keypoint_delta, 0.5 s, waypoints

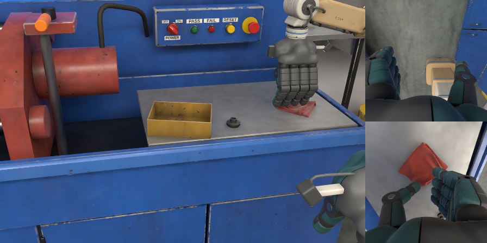R 323 444 1032, -1 100 -1, 17 -1 -99, 30, tips 0 -29 180, 43 26 183, 14 26 183, -14 26 183, -43 26 183. L 247 407 349, 0 100 0, -20 0 98, 156, tips 0 97 180, 43 -93 183, 14 -93 183, -14 -93 183, -43 -93 183. Camera 495, 0 46 89, 100 -1 0

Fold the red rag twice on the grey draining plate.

R496521494500499507502500498t500500500i500500500m500501500r500501500l500500500 L500500500
